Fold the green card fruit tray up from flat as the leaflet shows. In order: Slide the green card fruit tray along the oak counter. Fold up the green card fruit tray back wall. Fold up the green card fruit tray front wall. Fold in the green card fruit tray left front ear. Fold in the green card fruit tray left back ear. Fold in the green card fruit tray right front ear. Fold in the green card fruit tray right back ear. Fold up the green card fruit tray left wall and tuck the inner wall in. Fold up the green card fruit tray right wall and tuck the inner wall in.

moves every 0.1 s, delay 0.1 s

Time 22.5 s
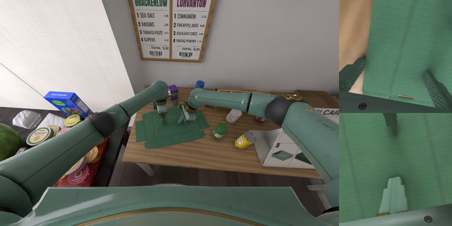C554 R517646337466594494479499598000e588566301 L492645351500600498522498402100e445582297 E500554

L500497500
L500496500
L500495500
L500494500
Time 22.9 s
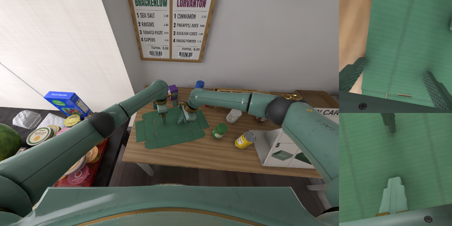C554 R517646337466594494479499598000e588566301 L492644350500600497522498402100e444582297 E500554

L500494499
L500494498
L500494498
hold
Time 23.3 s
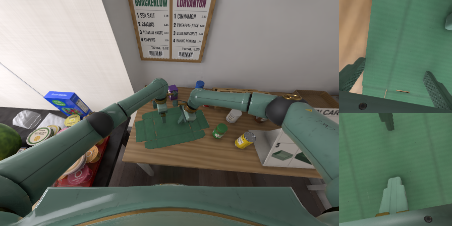C554 R517646337466594494479499598000e588566301 L492641350500600498522498403100e443582297 E500554

hold
hold
hold
R499506500 L501503503
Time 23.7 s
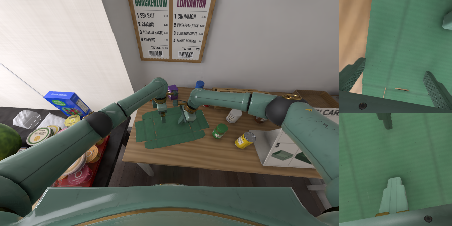C554 R517646337466594494479499598000e588566301 L492641349500600497522498403100e443582297 E500554

R499508500 L502507506
R500509500 L503508507
R500510500 L503508506
L502506504
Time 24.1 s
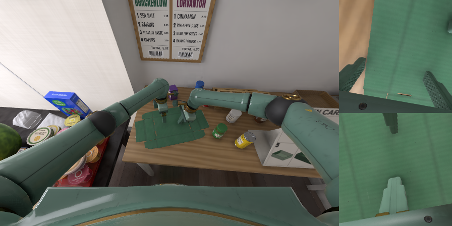C554 R517646337466594494479499598000e588567301 L493644352500600497522497403100e447581298 E500554

L501505502
L501504501
L500504500
L500503500
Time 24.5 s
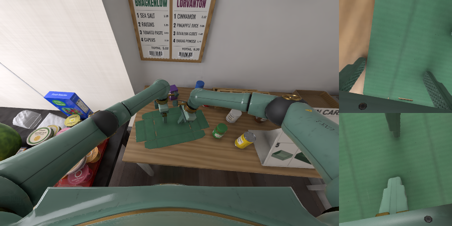C554 R517646337466594494479499598000e588567302 L493645352500600497522498403100e448581298 E500554

L499502499
L500501498
L500501498
L501501497
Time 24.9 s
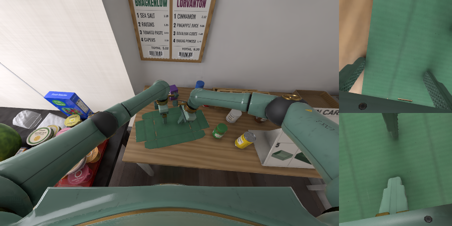C554 R517646337466594494479499598000e588566301 L493646351500600498522498403101e447581297 E500554

hold
L502501497
hold
hold
L501499497
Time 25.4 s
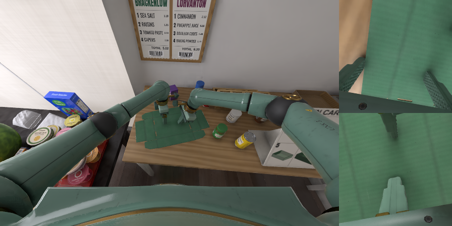C554 R517646337466594494479499598000e588566301 L493646351499600499522499403102e447582297 E500554

L501498496
L501497497
L500496500
L500495501
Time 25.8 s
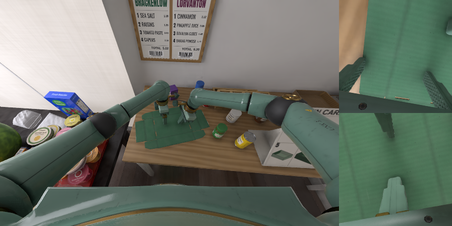C554 R516646337466594494479499598000e588567302 L493644350500600498522498402100e446582297 E500554

L500495501
hold
hold
hold
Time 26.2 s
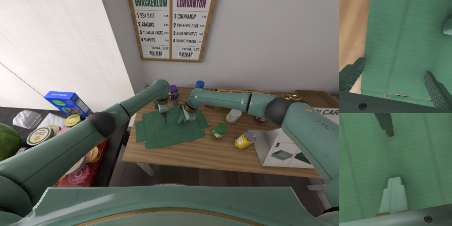C554 R516646337466594494479499598000e588567301 L494643350500600498522498403100e445582297 E500554

hold
hold
L500501502
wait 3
L503500490501500500487
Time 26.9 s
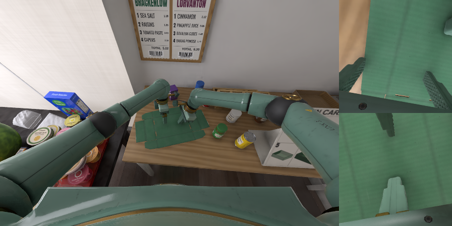C554 R517646337466594494479499598000e588567302 L494643350500600498522498403100e446581297 E500554

R500509500 L505500479502500500475
R500508500 L505501473
R500507500e497500501 L505501473501500501495
L505504475
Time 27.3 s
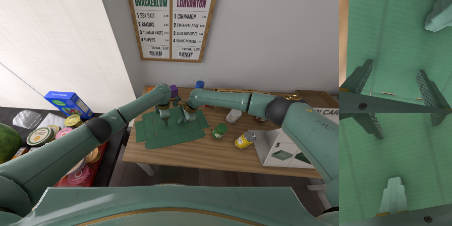C554 R517646337466594494479499598000e588566302 L496643340499600501522501402070e440587293 E500554

R500506500 L505507478
R500505500 L502508487
L501506496
R500504500 L500505500
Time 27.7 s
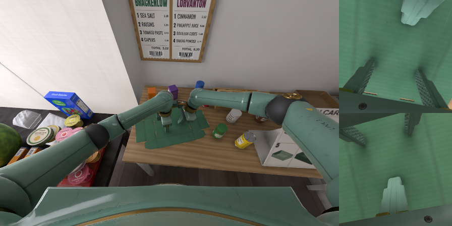C554 R517646337466594494479499598000e588566302 L497646334499600501522501402070e439590290 E500554

R500503500 L501504500
L500503500
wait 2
R494503498500501500500 L494503500500502500500
R488502496500502500500 L489503499500503500500
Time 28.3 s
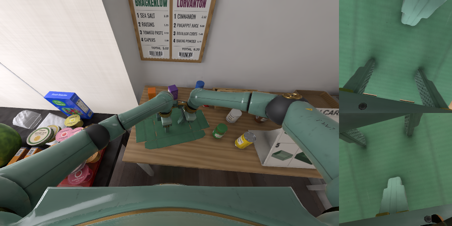C554 R516646337466594494480499598000e587566302 L497646334499600501521501402070e438590290 E500554

R484503494500503500500 L483503499500504500500
R481503494500504500500 L481503498500504500500
R480503493500505500500 L479503497500504500500
R479503494500505500500 L478503497500505500500
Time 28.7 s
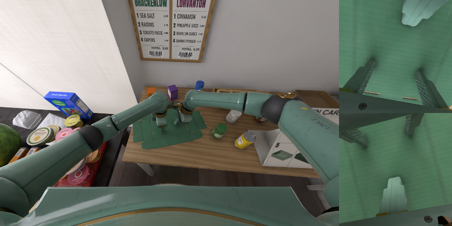C554 R509646335467594497486498599000e584566303 L490646333500600501516501401070e431591289 E500554

R477503493499505500500 L477503497500506501500
R476503493499505500500 L475502497500506501500
R475503492500506501500 L474502497500506500500
R475503493500506501500 L475502498500506500500
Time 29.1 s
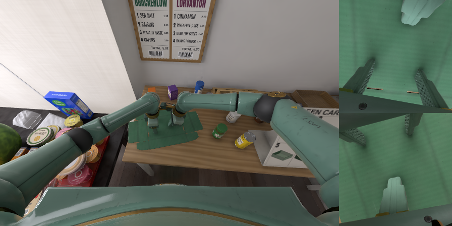C554 R501646332467594498492499600000e579566304 L480646332500600501507501400070e422590286 E500554

R500500501500500500514 L507500501500498500500
R501500501500500500505
hold
R501500501
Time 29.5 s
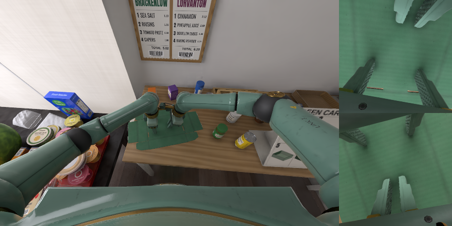C554 R501646332467594498492499600014e579566304 L481646332499600501509501400070e424590287 E500554

hold
hold
hold
R501497500 L500501499
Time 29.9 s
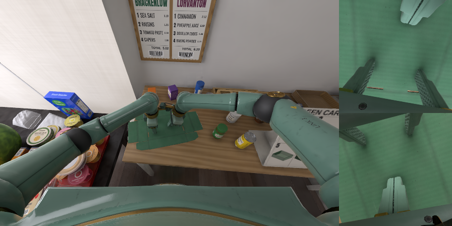C554 R501646333467594498492499600000e579566304 L482646332500600501509501400070e424590287 E500554

R500495499 L500502499
R496496496 L497503496
R493499493 L493502492
R491500492 L490503491
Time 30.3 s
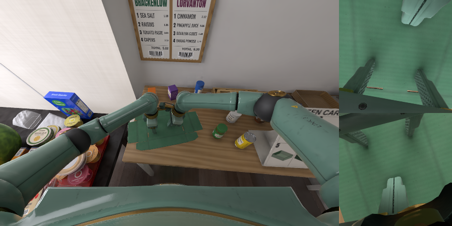C554 R500645331467594498492499600000e579565304 L480646330500600501509501400070e422591286 E500554

R490499492 L490503491
R490499492 L490503491
R491500492 L490503491
R491500491 L490503491
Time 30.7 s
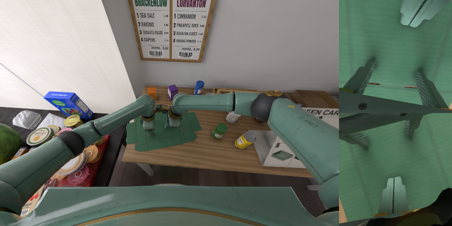C554 R496645328467594498492499600000e577566304 L477646327500600501509501400070e418591284 E500554

R491499491 L490502491
R492499492 L489502491
R492500492 L490502492
R491500492 L490502491
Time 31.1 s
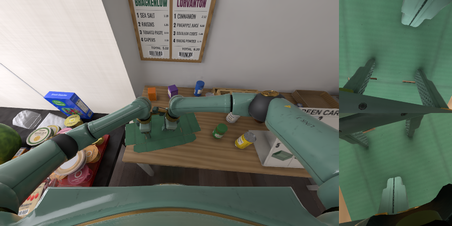C554 R493645324467594498492499600000e575566305 L473646324500600501509501400070e413591281 E500554

R491500492 L491502491
R494500495 L494502494
hold
hold
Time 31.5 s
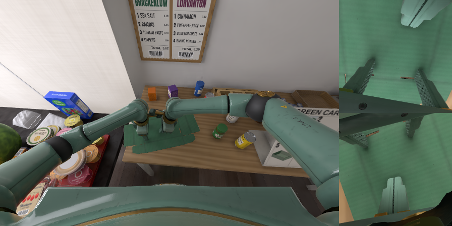C554 R490645322467594498492499600000e573566305 L471646322500600501509501400070e411591280 E500554

hold
hold
R509497502500497499510 L499493500500500501505
R518495505501493497520 L498484502500501501508
R521493507501492497500 L494485508498501500500
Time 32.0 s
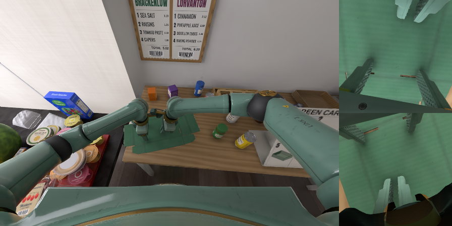C554 R494644323469595497487499599020e576565305 L470643322499600501508501400078e410589281 E500554

R522494507501492497516 L490493514495502500503
R528495509501495495500 L487497517494503500500
R533497511501498493516 L486497518494503500503
R537499512501500492500 L486496517494502500500
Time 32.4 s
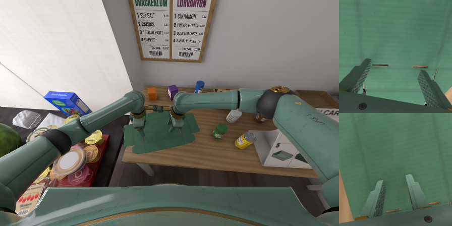C554 R506642327476597496479498598052e581562305 L465641328499600492505493400084e410586285 E500554

R537499513502500492516 L486496516494503500503
R537500513502500492500e513489500 L485496515495503500500
R538501513502500492516 L485496516495502500503
R539500512501500492500 L486496517495502500500
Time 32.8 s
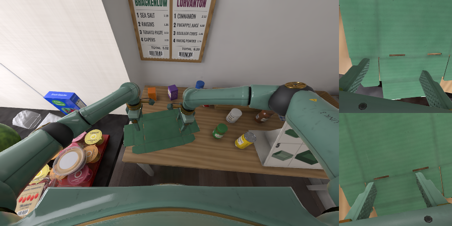C554 R522642333487599499479498598084e588557304 L459639336499599484501484401090e412582289 E500554

R538500511501500492516 L487496517494503500504
R538499512502500492500 L486496517494503500500
R537500512502500492500 L486497517495503500503
R535505510501500493500 L486497516495503501500
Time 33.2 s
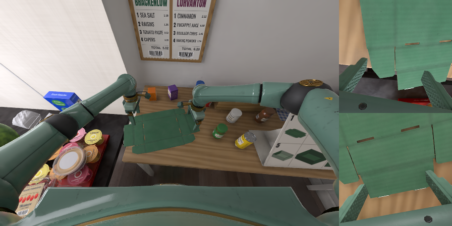C554 R539642338499600501479498598100e594555303 L453638343498597475497475403097e417578294 E500554

R531510508501500495500 L486496517495503501503
R519511504 L487495518495502500500
R507508501 L488496516495502500500
R500506500 L492498509
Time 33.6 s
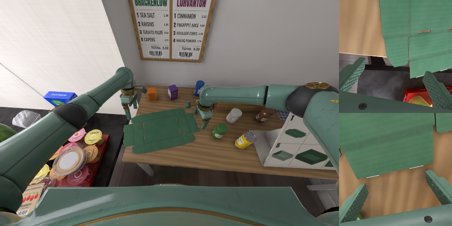C554 R547646341503600502479499598100e596556301 L447636350497594467493466406100e426572301 E500554

R498506500 L497499503500501501500
hold
hold
R500501499
